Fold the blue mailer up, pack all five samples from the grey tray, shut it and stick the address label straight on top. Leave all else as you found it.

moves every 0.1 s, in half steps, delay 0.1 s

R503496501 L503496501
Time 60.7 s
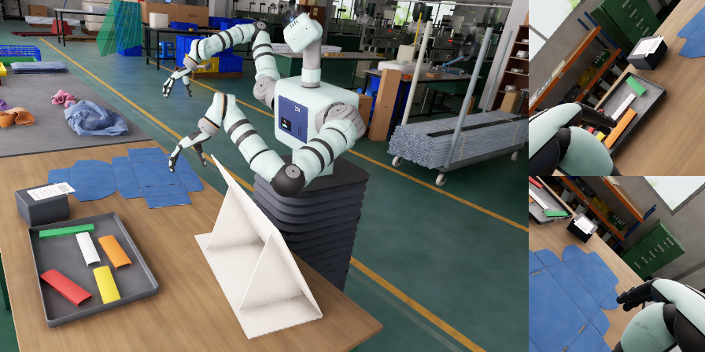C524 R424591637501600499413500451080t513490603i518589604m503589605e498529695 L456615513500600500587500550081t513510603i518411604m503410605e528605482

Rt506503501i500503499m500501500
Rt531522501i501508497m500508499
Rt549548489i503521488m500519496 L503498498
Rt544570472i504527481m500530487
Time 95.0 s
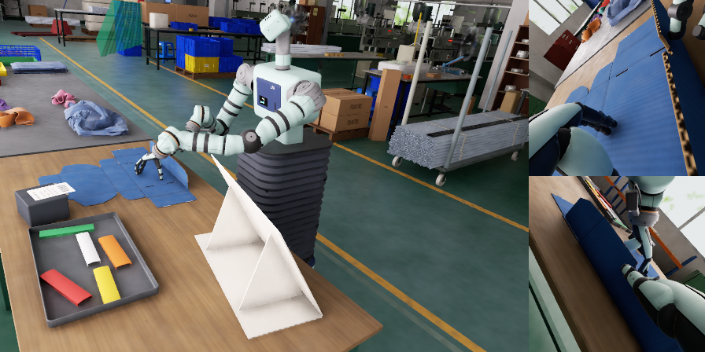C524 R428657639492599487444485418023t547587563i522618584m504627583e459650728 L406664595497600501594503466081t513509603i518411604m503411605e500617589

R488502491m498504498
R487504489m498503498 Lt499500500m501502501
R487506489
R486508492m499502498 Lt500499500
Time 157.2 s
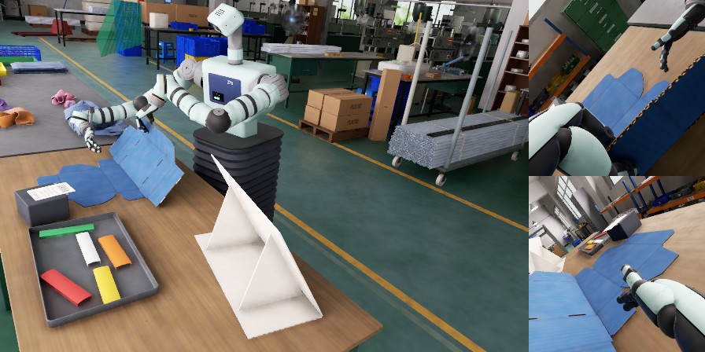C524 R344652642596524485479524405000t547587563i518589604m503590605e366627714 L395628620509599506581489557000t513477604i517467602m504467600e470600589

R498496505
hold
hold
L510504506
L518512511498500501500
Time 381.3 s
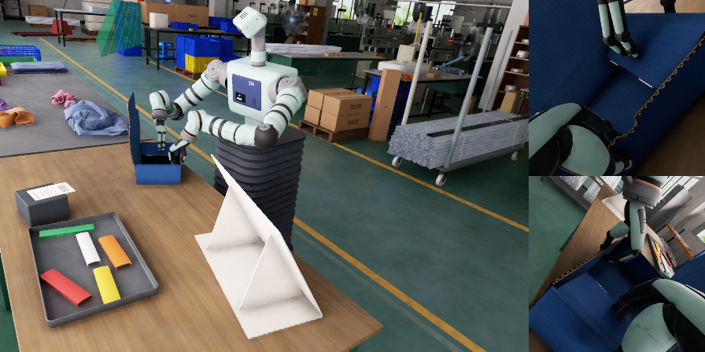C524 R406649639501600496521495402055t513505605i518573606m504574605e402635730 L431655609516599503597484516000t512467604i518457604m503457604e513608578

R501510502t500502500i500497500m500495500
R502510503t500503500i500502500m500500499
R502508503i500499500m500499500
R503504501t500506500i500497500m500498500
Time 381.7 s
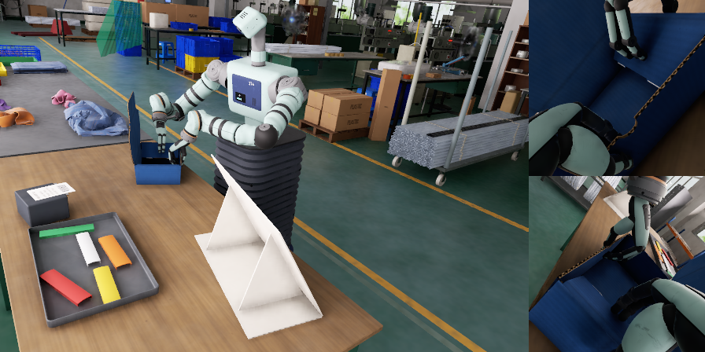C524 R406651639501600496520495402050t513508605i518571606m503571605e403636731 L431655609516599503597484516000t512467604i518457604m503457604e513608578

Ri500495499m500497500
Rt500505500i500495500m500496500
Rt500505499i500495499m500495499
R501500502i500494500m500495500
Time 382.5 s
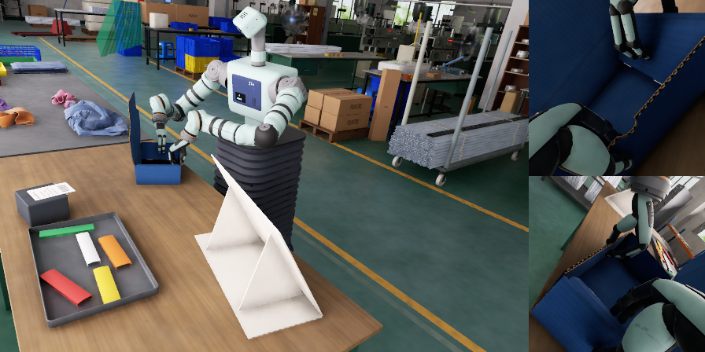C524 R406653640501600496521496402038t513516604i518567605m503567605e404637731 L431655609516599503597484516000t512467604i518457604m503457604e513608578

R498506505t500504499i500494499
R500504504t500504499i500494499m500495499
Rt500504499i500494500
Rm500496500
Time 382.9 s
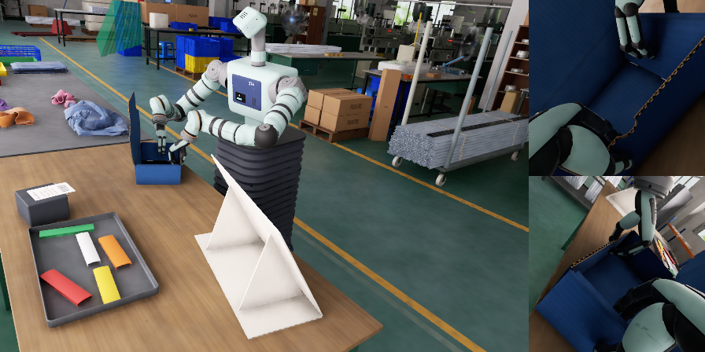C524 R406654641501600496521496402032t513519604i518564605m503564605e404637733 L431655609516599503597484516000t512467604i518457604m503457604e513608578

hold
Rt500503500i499494499m500496500
Rt501505500i499494499
Rt501507499i499493499m500496499
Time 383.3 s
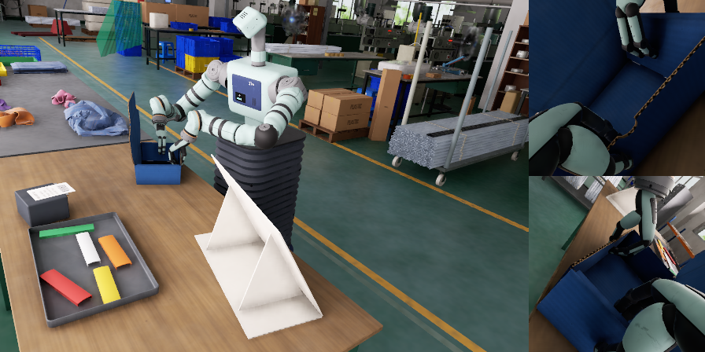C524 R406654641501600496521496402029t513520604i518562605m503562605e404637733 L431655609516599503597484516000t512467604i518457604m503457604e513608578

Rt501508498i500493499m500495499
Rt501509498i500492499m500495499
Rt500506499i500494499
Rt500504499i500497499m500499500
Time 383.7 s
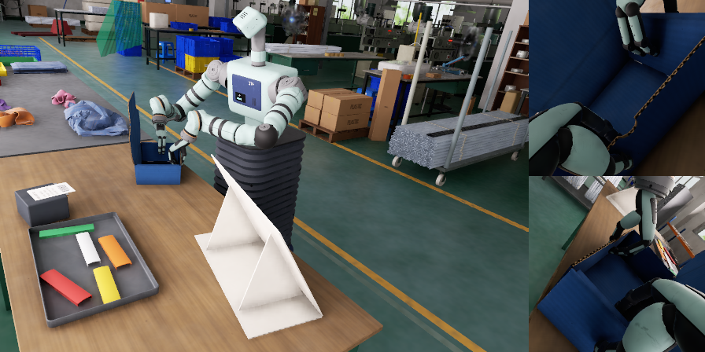C524 R406654641501600496521496402024t513522604i517559605m503559605e404637733 L431655609516599503597484516000t512467604i518457604m503457604e513608578

Rt500502500i500499500
R501498502t501510498i500495499m500498500
R502498503t501515496i500491498m500496499
R500500504502500499500t501517495i500488497m501494498e504504500
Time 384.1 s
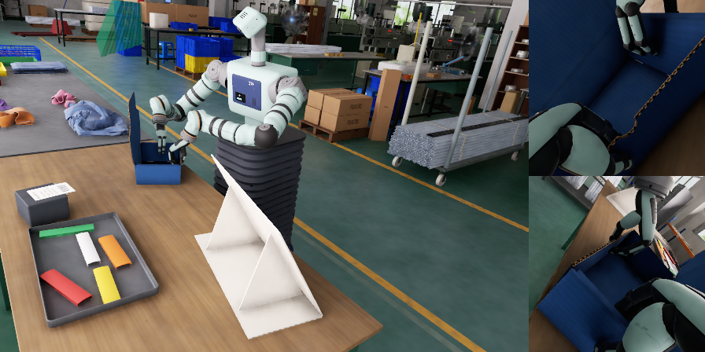C524 R406654641501600496521496402024t513522604i518559605m503559605e404637733 L431655609516599503597484516000t512467604i518457604m503457604e513608578

R501500506503500501500t501517495i500488497m501493498
R503498505t501516495i499489497m500494499
R501498506t501516495i499488496m500493498
R501500506502500499500t502516495i499486496m500492498
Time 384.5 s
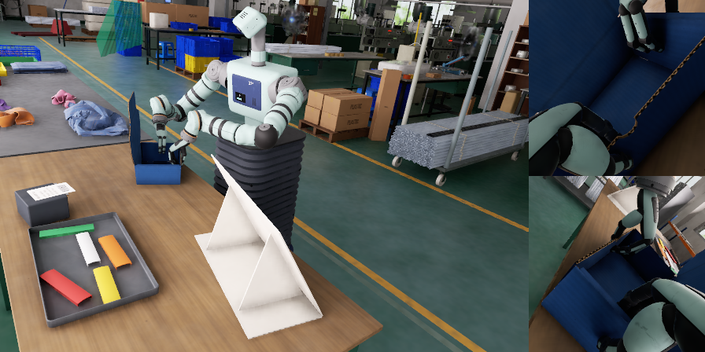C524 R406654642501600497520497402016t513527603i518556605m504556605e405637733 L431655609516599503597484516000t512467604i518457604m503457604e513608578

Rt502517494i500485495
L504508500t506463476m502515491
Rt502518493i500484495m500491497
Rt502519492i499483494
hold
Rt503521491i499482493m501490496
hold
Rt503522490i500481493m501489496
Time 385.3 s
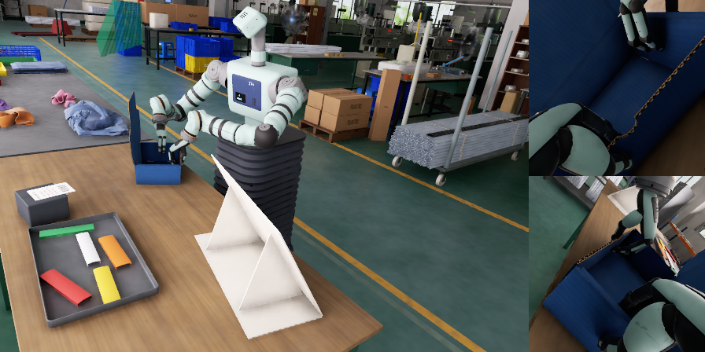C524 R406654643501600497520497402015t513528603i518555605m504556605e405637734 L431655609516599503597484516000t512467604i518457604m503457604e513608578

Rt503523489i499480492
Rt503524489m500489496
Rt503525488i498479491m500488495
R500500504500500500500
R500500504496500500500t504527487i501478491
R498498505493500499500
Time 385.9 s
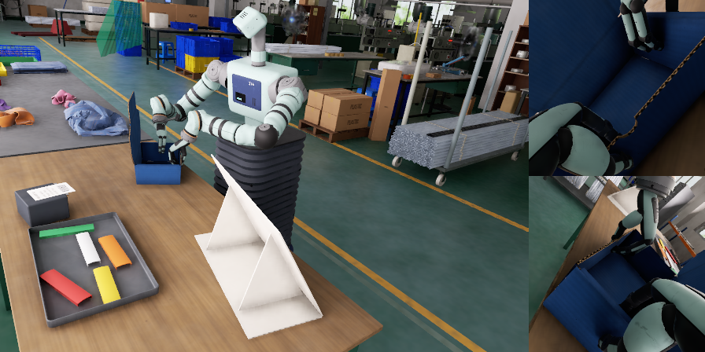C524 R406654643501600497521496402014t512529603i514555604m503556605e405637734 L431655609516599503597484516000t512467604i518457604m503457604e513608578

R498498505490500499500t504528485i502477490m501487494
R500498504489500497500
R502498503490500499500t503529484i498476489m500487494
R499496503493500499500t504529484i503475489m500486494
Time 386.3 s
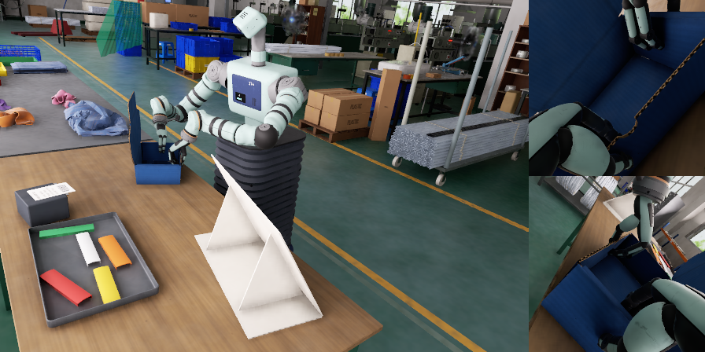C524 R406654643503599489521489403013t513529603i514555604m504556605e407639737 L431655609516599503597484516000t512467604i518457604m503457604e513608578

hold
hold
hold
Rt503531483i499476488m501486494
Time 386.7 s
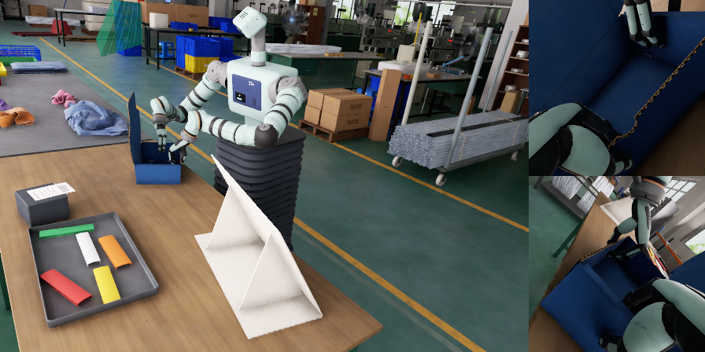C524 R406654643503599486521486403009t513530603i517552604m503553604e409640738 L431655609516599503597484516000t512467604i518457604m503457604e513608578

hold
R502496499i499480490m501491496
hold
hold
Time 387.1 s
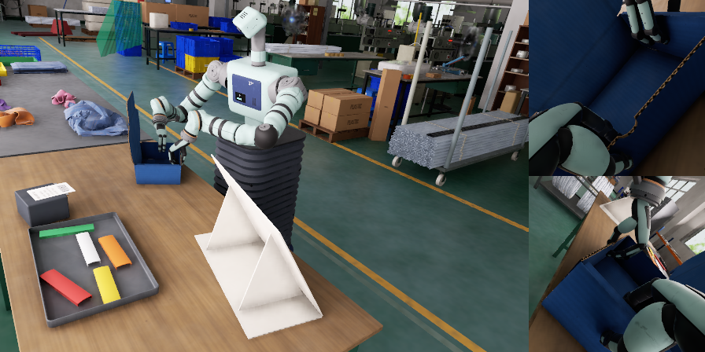C524 R405654643503599486521486403003t513532602i518548603m503548603e409640738 L431655609516599503597484516000t512467604i518457604m503457604e513608578

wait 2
R502498499503500501500
R503500498507500501500
R503502496513500502500
R504502495515500503500
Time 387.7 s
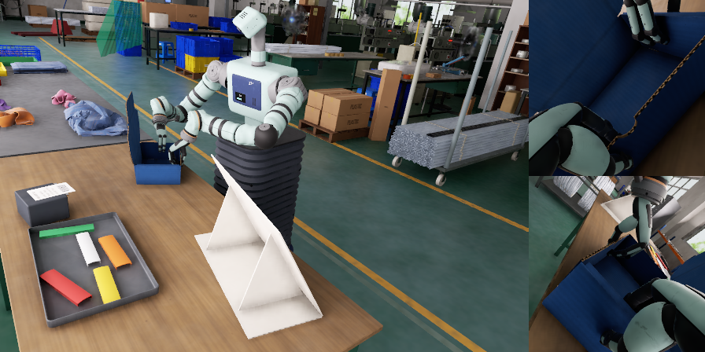C524 R405655643503599489521488403003t513532602i517548603m504548603e408639737 L431655609516599503597484516000t512467604i518457604m503457604e513608578

R504504495516500505500
R503506496518500504500
R503508498518500504500
R503510498515500503500
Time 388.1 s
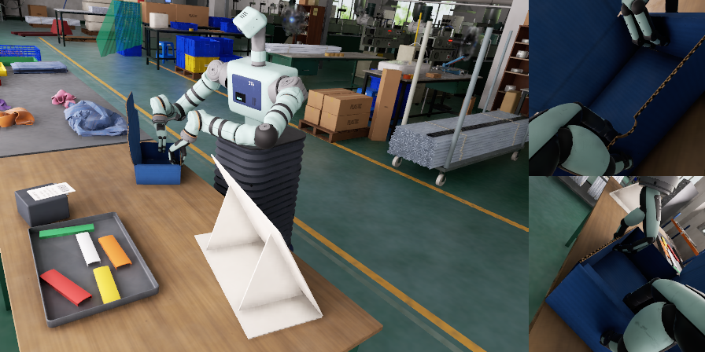C524 R406655643500600501520501402003t513532602i517547603m504548602e403636733 L431655609516599503597484516000t512467604i518457604m503457604e513608578

R502510499513500502500
R502510499511500503500
R502510499507500501500
R501510502t504531483i499482491m500493498
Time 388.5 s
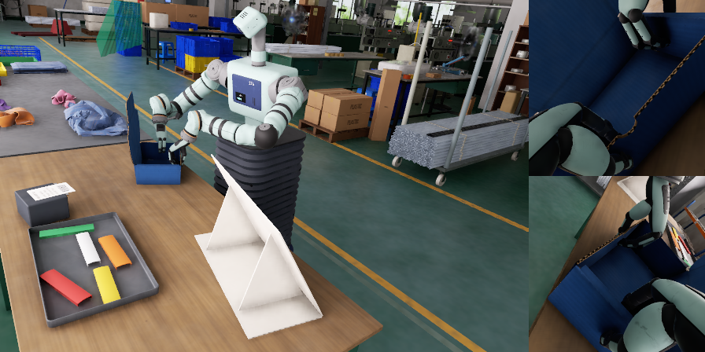C524 R406655643498599510520510403003t513531603i517547603m504548602e400633729 L431655609516599503597484516000t512467604i518457604m503457604e513608578

hold
hold
hold
R503502501 L503502501
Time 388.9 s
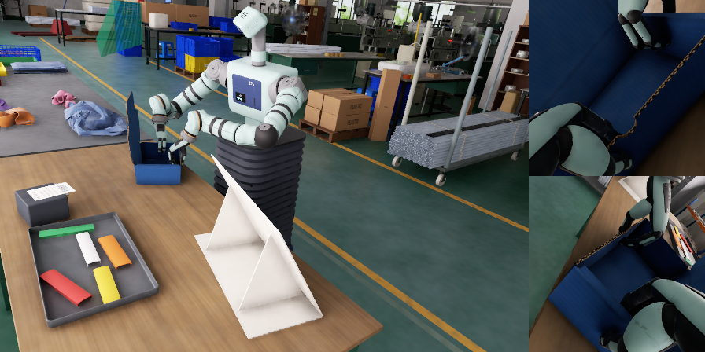C524 R406655643498599511520511403003t513531603i518547603m503547602e400633729 L431655609516599503597484516000t512467604i518457604m503457604e513608578

R501494502 L503498501
R496494500e501500497 L495496498
R488494500500502500500e503502496 L486496496500502500500
R481496499500504500500 L476496495500504500500
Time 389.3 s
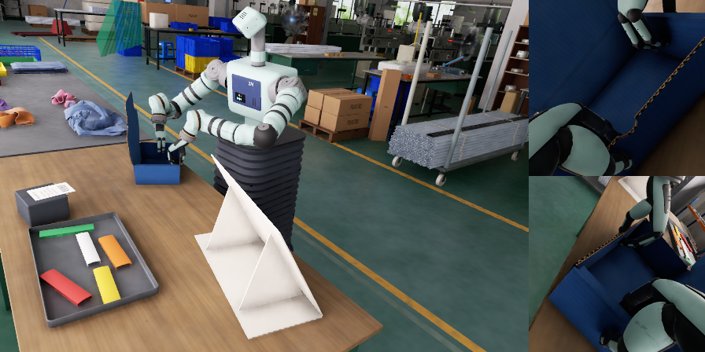C524 R404654643498599511520511403003t513532603i518547603m503548603e400633729 L430655609517599503597483516000t512467604i518457604m503457605e512607578

R476496498501506502500 L467496494499506498500
R469496494501506502500 L460496490499506498500
R465498495500506500500 L456496488500506500500
R465500495500508500500 L456498488501508502500
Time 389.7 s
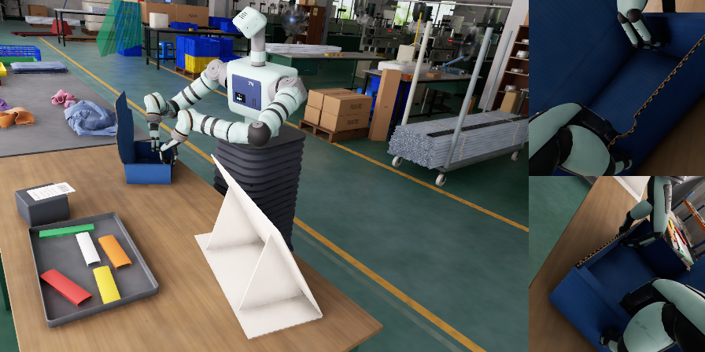C524 R398654642499599511516511402003t513532603i518547603m503548603e399632728 L422655607518598502598482512000t512467604i518457604m503457605e507606580

R467498494500508500500 L457498490498508501500
R467498494501506502500 L457498490498508501500
R465498495501506502500 L457498490500506500500
R466498496500508500500 L459498489500506500500
